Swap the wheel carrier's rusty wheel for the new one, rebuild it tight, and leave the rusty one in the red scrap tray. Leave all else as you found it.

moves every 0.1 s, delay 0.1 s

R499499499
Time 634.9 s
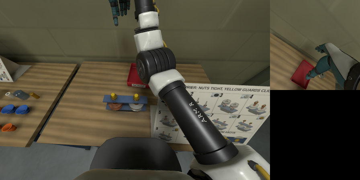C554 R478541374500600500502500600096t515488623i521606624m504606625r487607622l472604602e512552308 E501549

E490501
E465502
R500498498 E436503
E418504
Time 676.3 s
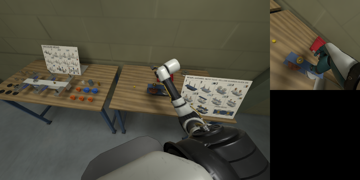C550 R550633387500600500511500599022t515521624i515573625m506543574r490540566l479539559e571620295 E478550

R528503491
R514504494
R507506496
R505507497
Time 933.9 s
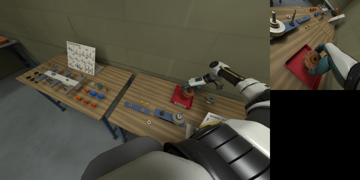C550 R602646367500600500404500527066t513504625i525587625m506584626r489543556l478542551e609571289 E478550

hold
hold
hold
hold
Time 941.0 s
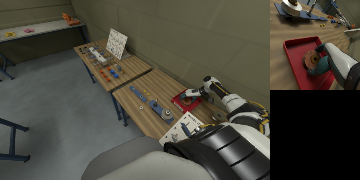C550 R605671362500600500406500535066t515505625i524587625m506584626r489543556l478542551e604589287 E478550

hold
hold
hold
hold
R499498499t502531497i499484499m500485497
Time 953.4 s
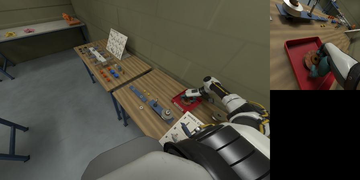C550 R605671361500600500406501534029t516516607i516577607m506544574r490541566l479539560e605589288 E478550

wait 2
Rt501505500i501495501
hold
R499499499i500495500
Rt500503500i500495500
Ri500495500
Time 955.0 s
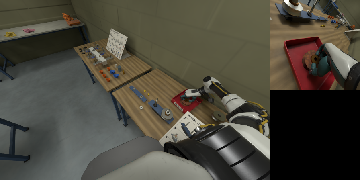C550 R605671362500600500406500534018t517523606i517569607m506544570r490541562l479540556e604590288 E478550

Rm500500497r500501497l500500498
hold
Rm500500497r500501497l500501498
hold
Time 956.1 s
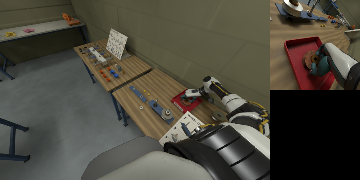C550 R605671362500600500406500534018t517524607i517569607m506545563r490542556l478542551e604590288 E478550

R498494498
R499492499
R499492499
R499491499
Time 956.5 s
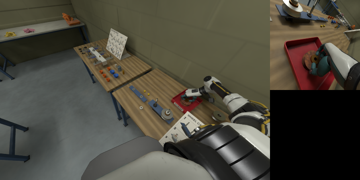C550 R605669361500600500406500534018t517524607i517569608m506545563r490542556l478542551e605588287 E478550

R498491498
hold
R499496499
hold
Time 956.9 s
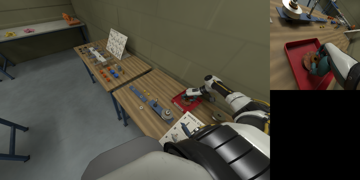C550 R605668361501600500406501534018t517524607i517569608m506545563r490542556l478542551e607586287 E478550

hold
hold
hold
hold
R499495499
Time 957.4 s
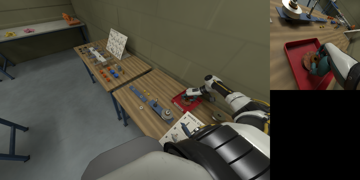C550 R605668361500600500406501534018t517524607i517569608m506545563r490542556l478542551e606586287 E478550

R499492499
R499490499
R498490498
R498490498
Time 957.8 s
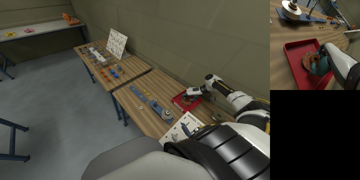C550 R605666362500600500406501534018t517524607i517569608m506545563r490542556l478542551e607584287 E478550

R498489499
R499489499
R500489499500501501500
R501490499500502501500
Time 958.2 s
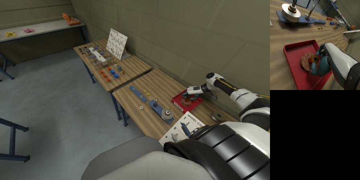C550 R605663362501600500406501534018t517524607i517569608m506545563r490542556l478542551e609579287 E478550

R504490500500504500500
R504491501500505500500
R504491502500505500500
R503491501500505500500
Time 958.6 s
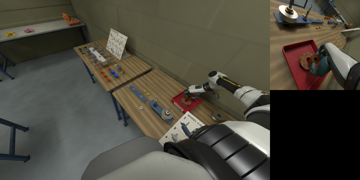C550 R607659362500600500408500539018t517524607i517569608m506545563r490542556l478542551e610575287 E478550

R504492501500505499500
R507494503500507499500
R511495506500511500500
R513496507501512500500
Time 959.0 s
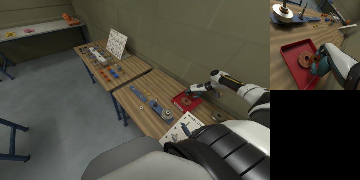C550 R609657364500600500411500546018t517524607i517569608m506545563r490542556l478542551e610572288 E478550

R513496507501512500500
R513496507500512500500
R513496506500513500500
R513496507500513500500
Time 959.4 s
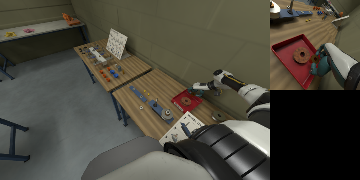C550 R615657367500600500421500561018t517524607i517569608m506545563r490542556l478542551e610573288 E478550

R512496506500511499500
R507497503500507499500
hold
hold
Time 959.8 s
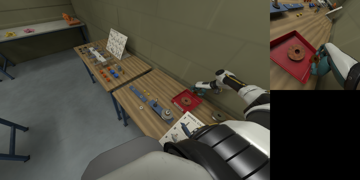C550 R621656370500600500431500572018t517524607i517569608m506545563r490542556l478542551e609575288 E478550

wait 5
Ri501494498r500501500
hold
hold
B498499500
B491497498
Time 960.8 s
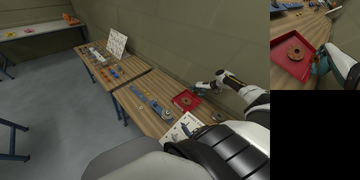C550 R621656370500600500431500573018t517524607i517569608m506545563r490543556l478542551e609575288 E478550

B482494496
B473492494
B465489493
B460488492
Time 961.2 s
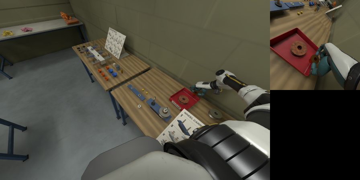C550 R622657370501600499431501573018t517524607i517569608m506545563r490543556l478542551e612575284 E478550

R498496497 B456487491
B456486490
B458487491
B463489492
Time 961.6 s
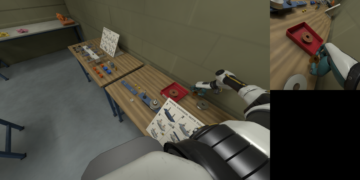C550 R621656371500600500431500573018t517524607i517569608m506545563r490543556l478542551e609575288 E478550

B469490493
B476492495
B485495497
hold
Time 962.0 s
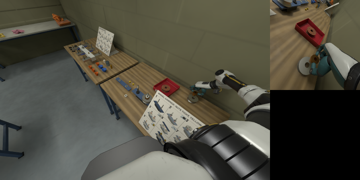C550 R620656371500600500431500573018t517524607i517569608m506545563r490543556l478542551e608575289 E478550

hold
B500500500
R500501498
R503504495
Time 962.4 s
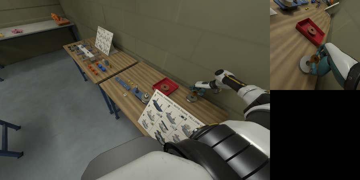C550 R620656371500600500431500572018t517524607i517569608m506545563r490543556l478542551e610575288 E478550

R503506494
R502505496
R501505497
R501505498
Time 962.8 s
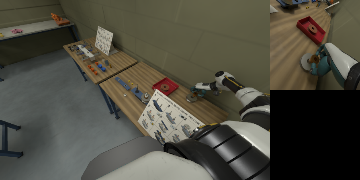C550 R622659370500600500431500573018t517524607i517569608m506545563r490543556l478542551e608579288 E478550

R501505498
R502505497
R500502498
hold
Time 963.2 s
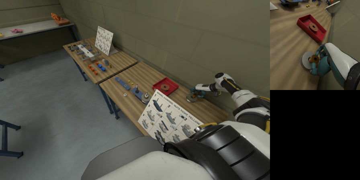C550 R623663369500600500431500573018t517524607i517569608m506545563r490543556l478542551e606583289 E478550

R498497498
hold
hold
hold
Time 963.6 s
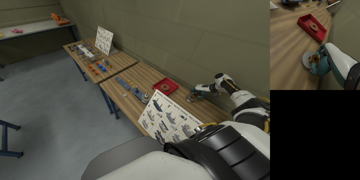C550 R623663370500600500431500573018t517524607i517569608m506545563r490543556l478542551e606584289 E478550

hold
R497498500
R495499501
R493500502
R493499502
hold
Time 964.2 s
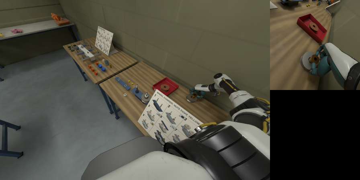C550 R623664370500600500431500573018t517524607i517569608m506545563r490543556l478542551e605585290 E478550

hold
hold
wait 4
R498498498
R498499498
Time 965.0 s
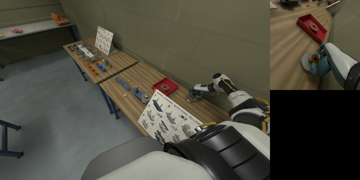C550 R622664371500600500431500573018t517524607i517569608m506545563r490543556l478542551e605585290 E478550

R498500498
R498500498
R498501498
R498501498
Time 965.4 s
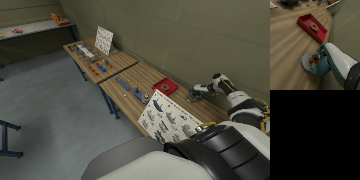C550 R622665371500600500431500573018t517524607i517569608m506545563r490543556l478542551e604586290 E478550

R498501498
R498500498
R498500498
R498500498
